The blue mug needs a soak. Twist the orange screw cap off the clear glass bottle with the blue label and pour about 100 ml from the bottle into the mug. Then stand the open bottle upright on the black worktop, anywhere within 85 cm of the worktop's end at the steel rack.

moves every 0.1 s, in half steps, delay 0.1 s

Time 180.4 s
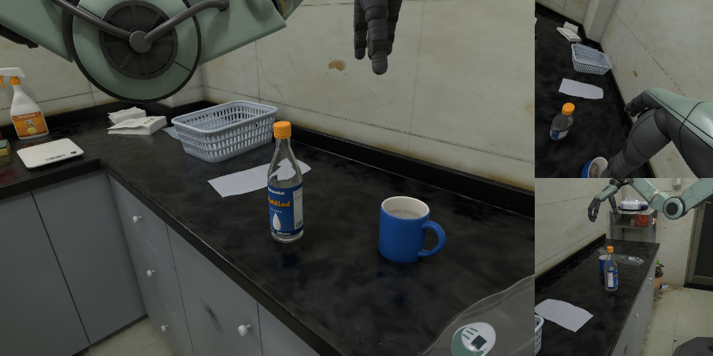C526 R538524393500600500509500600115t519487648i527625649m505626650r484626645e471508335

hold
Rt508504502i500504499m500501500
Rt544531501i502518492m500511498r500505499
Rt569567484i505534480m500527495r498514495
Rt560596460i506539471m500541486r496535482
Rt512602444i505528477m501542476r495534480
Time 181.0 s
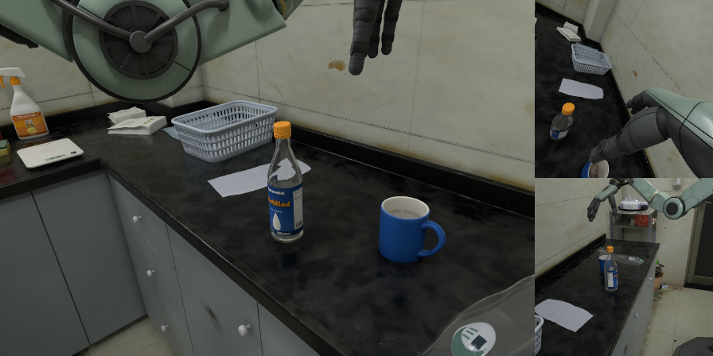C526 R538524393500600500509500600105t565517648i529643641m505639648r483632644e471508335

Rt479573456m501523484r496528479
Ri501506494m501512489
Rt487511495i501504496m500507493r499507492
Rt494503500i501503496
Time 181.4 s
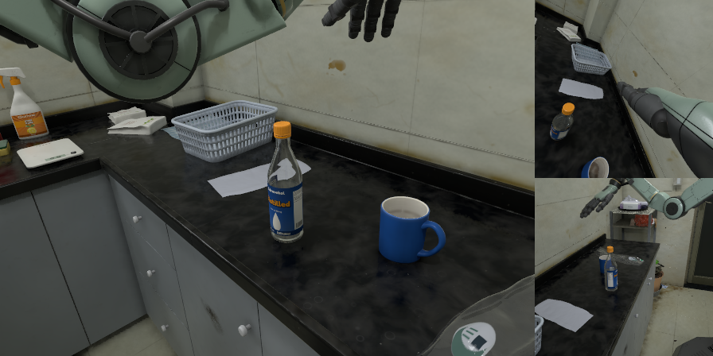C526 R538524393500600500509500600034t573622590i534670619m506680626r478671619e471508335

R496504503501504498500i500503496
R489508506504510497500t498502499i500502497
R477518511509520495500t499501499i500502497
R469528519513530491500t498501499
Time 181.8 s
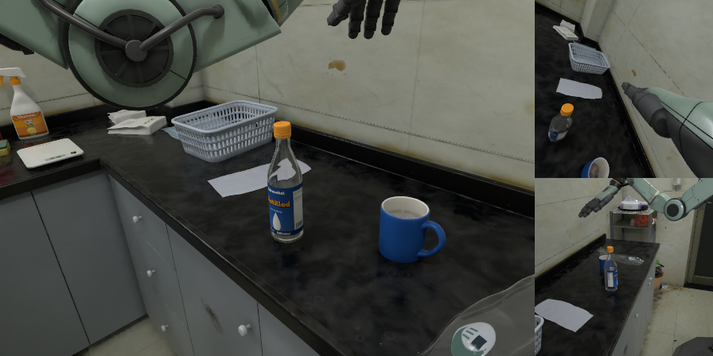C526 R537525394501600501512499599035t570623590i534670618m506684622r478673616e468510334

R459538523517538488500t496502500i501503496
R453542524518544486500t501500499
R452544526518546486500t501500500
R449546529520548485500
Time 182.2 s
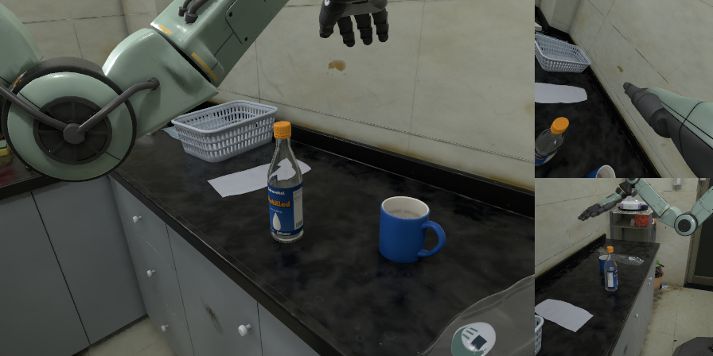C526 R529532399511599511539485591033t568625589i535669619m506684622r478673616e451526331

R449548529520548485500
R451544528518546484500
R454540527518544486500t501500500
R457540526517540488500
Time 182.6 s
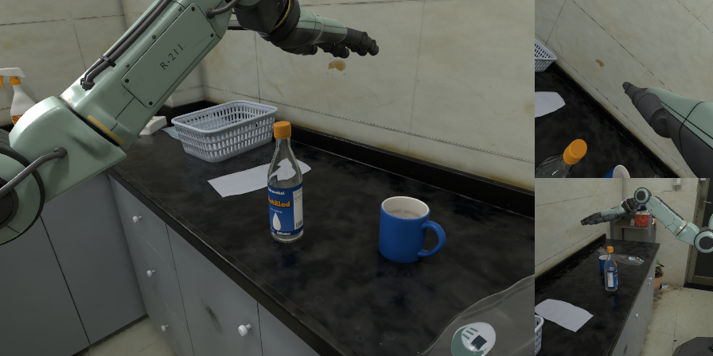C526 R519542405527595519566468568034t569624589i535669619m506684622r478673616e426538327

R462538524515536487500t501500500
R468532520511530490500t497501500
R477522516508520493500
R487512509504512495500t499500500
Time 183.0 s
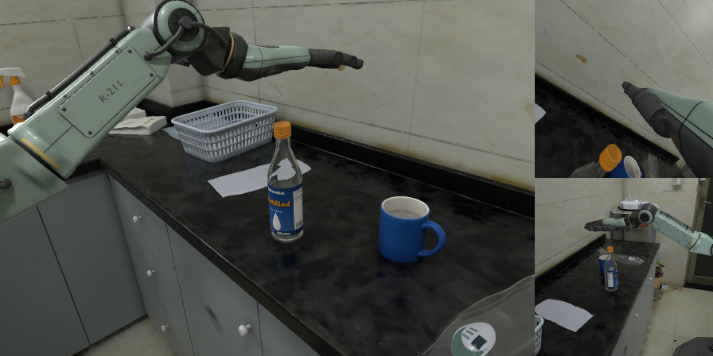C526 R511549410540590520579455542034t570624589i535669619m506684622r478673616e413542323

hold
Rt501500500
hold
hold
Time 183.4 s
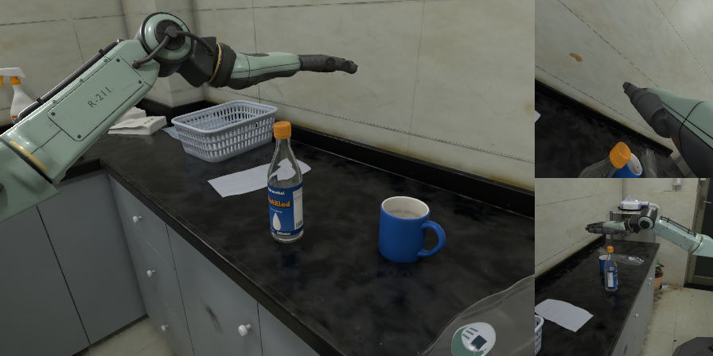C526 R510551411543588520580453537034t569624589i535669619m506684622r478673616e411543322

R500504500
R500516500t501500500e500518500
R500530500e500532500
R500532500t501500500e500536500
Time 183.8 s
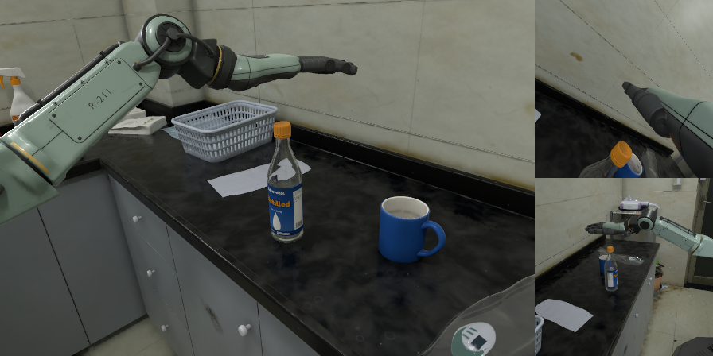C526 R510554411542588520580453537034t570624589i535669619m506684622r478673616e411546322

R499522502t499501500e500526500
Rt499500500
Rt501500500
Rt498501500
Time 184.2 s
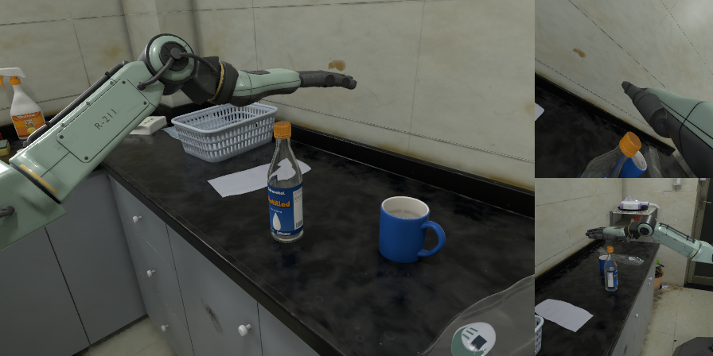C526 R510557412543588520580453537035t571623589i535669619m506684622r478673616e411550322

Rt498501500
Rt499500500
R500506500t501500500
R497524501t499500500
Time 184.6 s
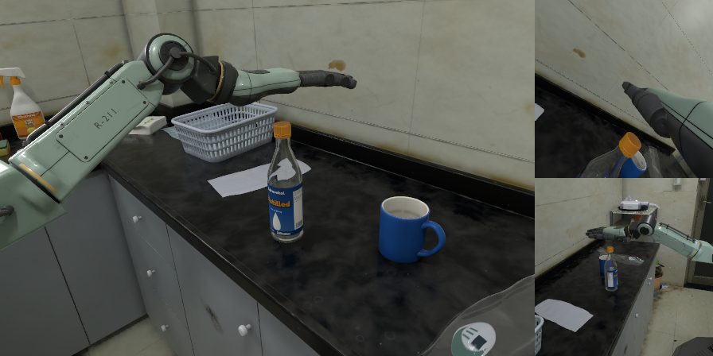C526 R510557412543588520580453537034t570624589i535669619m506684622r478673616e411549322

R496542503
R496556503501498498500t501500500
R496560503t498501500
R498552499
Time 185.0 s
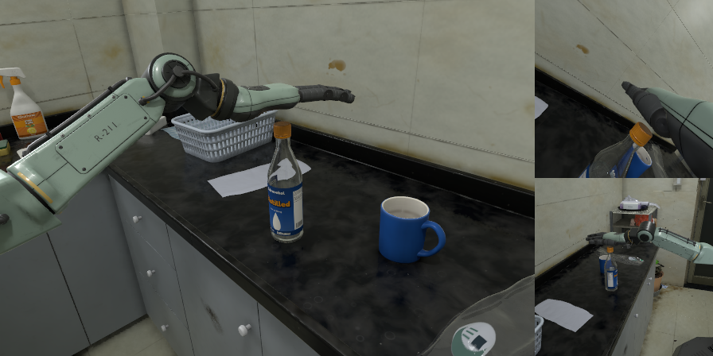C526 R509566412543588520580453538034t571623589i535670619m506684622r478673616e409550321

R498538499
R501532498
R499534497
R500540496
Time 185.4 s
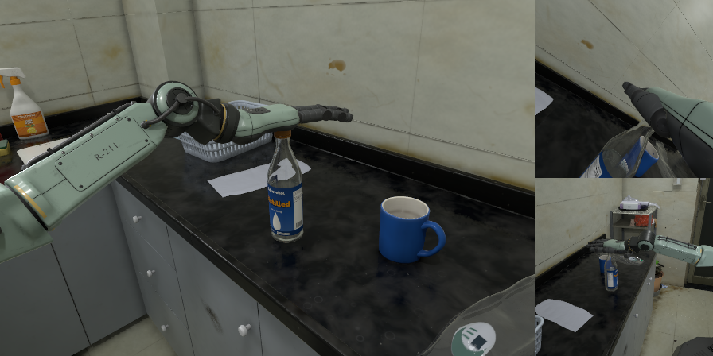C526 R509573412543588521579452538034t569624589i535670619m506684622r478673616e408550319

R500546496
hold
hold
hold
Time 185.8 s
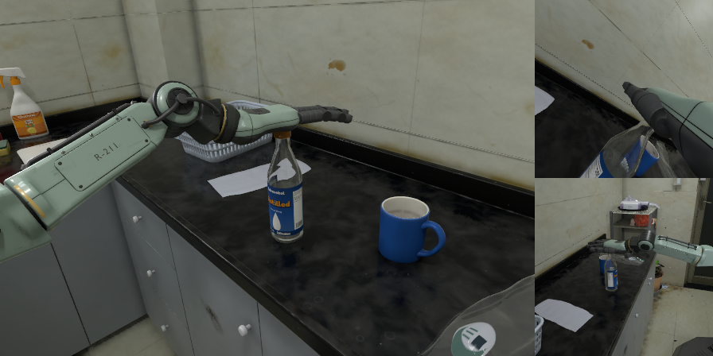C526 R509573412542588521579453538034t569624589i535670619m506684622r478673616e409550320

R503556495
R503564495
R502566496500496500500
R501566498500490500500
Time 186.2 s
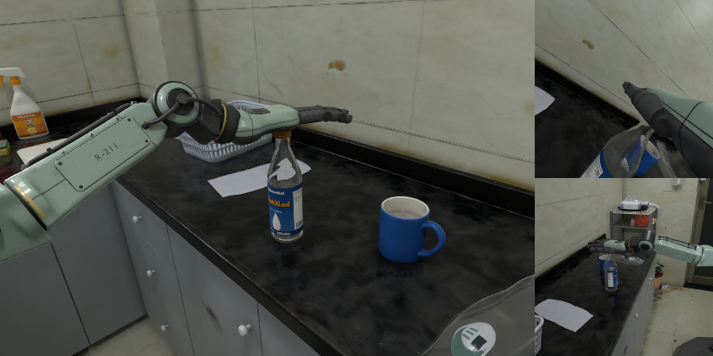C526 R508573412542588521579453539034t569624589i535670619m506684622r478673616e409550320

R498568499498482499500
R497568501499474497500
R496568500501470498500
R496568500501470498500
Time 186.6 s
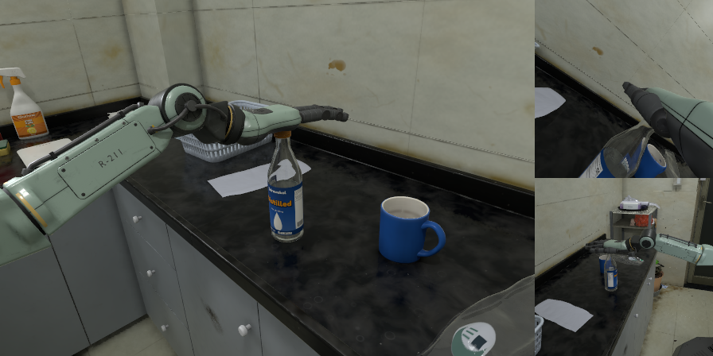C526 R508573413538588526573453550034t569624589i535670619m506684622r478673616e409550318

R493568501501470498500
R490568502501468498500
R489566504503466499500
R487566505503464499500
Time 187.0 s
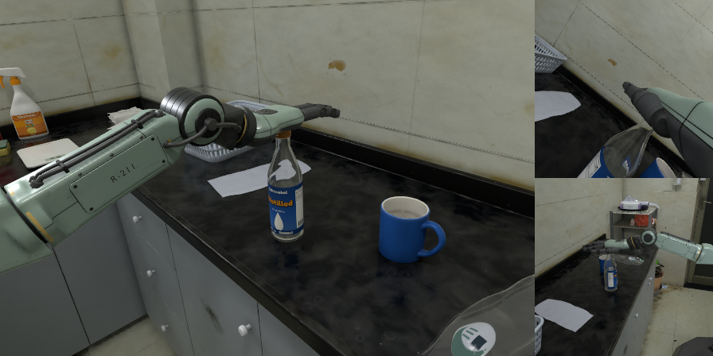C526 R506573414532589533560454565034t569624589i535670619m506684622r478673616e410550317

R484564506503460499500
R481560507502454501500
R478556505504448502500
R478550505504442500500
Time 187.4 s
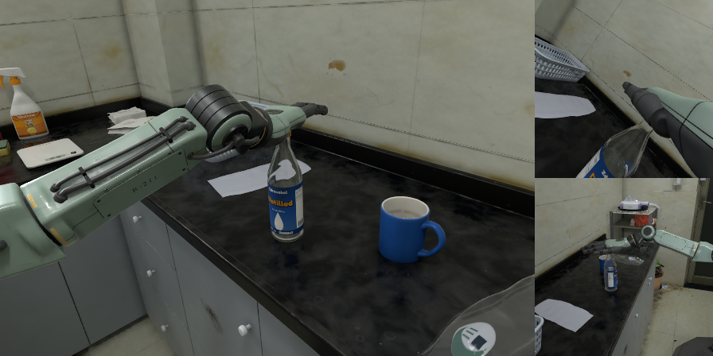C526 R504573414520589541537455581034t569624589i535670619m506684622r478673616e417549318

R478544505504442500500
R477542502505444503500
R478544499505444503500
R479544497504444502500
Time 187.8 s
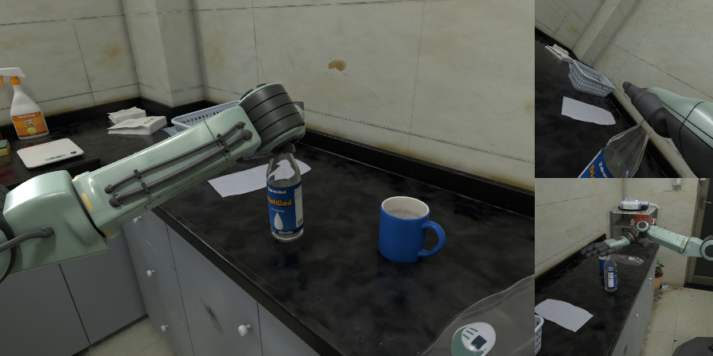C526 R500573414504589545506454589034t569624589i535670619m506684622r478673616e426546321

R480544495503444504500
R484544497502462505500
R489544499502484505500
hold
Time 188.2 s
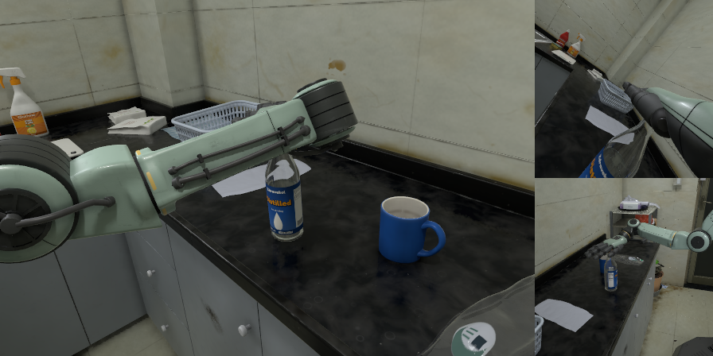C526 R497573413489589544474455585034t569624589i535670619m506684622r478673616e440540326

hold
hold
R492534503
R492522503
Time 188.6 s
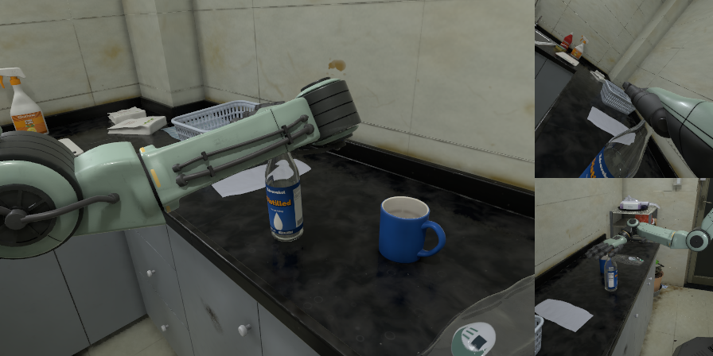C526 R497573413489589544473455585034t569624589i535670619m506684622r478673616e440540327

R492498503504500506500
R496472500502504505500
R501444498498514504500
R503426493489524504500
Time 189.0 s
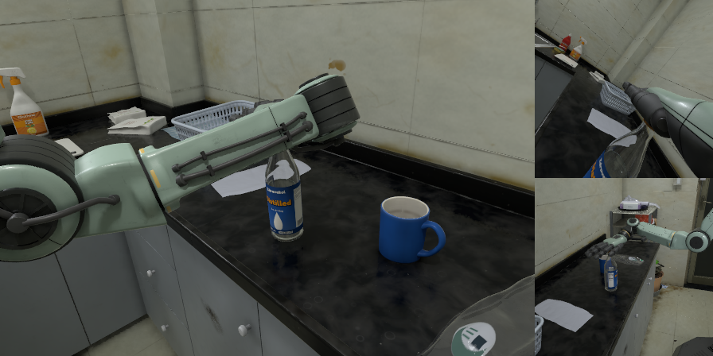C526 R496571413487589543475455586034t569624589i535670619m506684622r478673616e439541326

R505430489480538506500
R507438490474548508500
R509444491472554507500
R509446491471558506500
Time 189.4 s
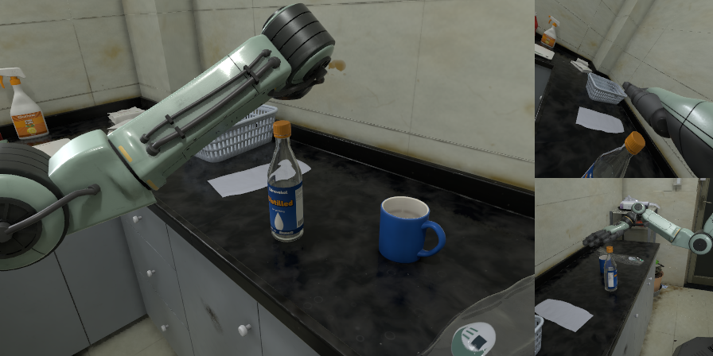C526 R498554410495595530507470595034t569624589i535670619m506684622r478673616e434542326

R509448491468558507500
R511450490469554505500
R511456492473548505500
R507468494480536504500
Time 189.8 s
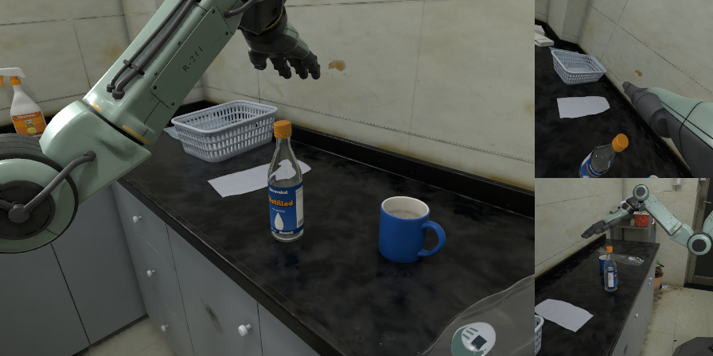C526 R501544407499599512544490589034t569624589i535670619m506684622r478673616e435541332

R504480497488520503500
R501492498493508501500
hold
hold
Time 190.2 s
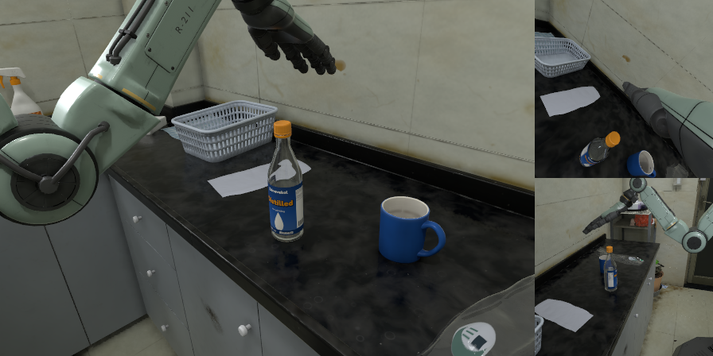C526 R502539406497600502561500580034t569624589i535670619m506684622r478673616e437538337

hold
hold
Rt501500500i500501498
Rt516486508i499493507m500495505r500496505
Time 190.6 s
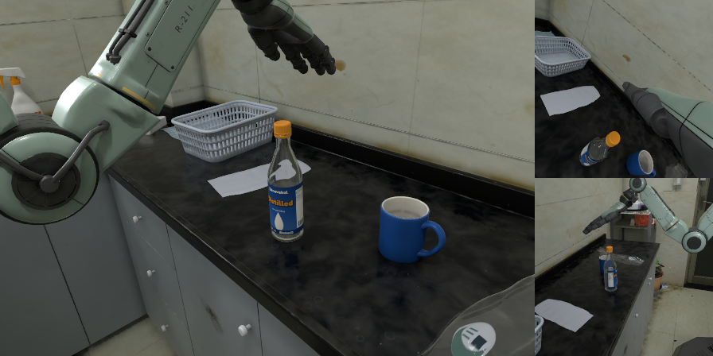C526 R502539406498600502560500580034t569624589i535670619m506684622r478673616e437538337

Rt526455529i498478519m501481516r501460526
Rt510421548i497467523m502464523r505402516
Rt465398552i497468518m502456519r508386467
Rt428406531i498480510m501463512r508423442
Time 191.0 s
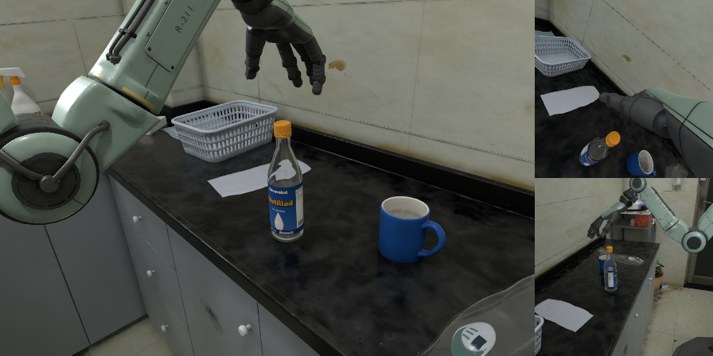C526 R502539406498600502560500580063t591565628i532638644m507655642r481597642e437538337

Rt443442511m501478505r503475451
Rt467472497
Rt489490497m500497500r500500493
R500502500500504500500t493501500i500495501m500497500
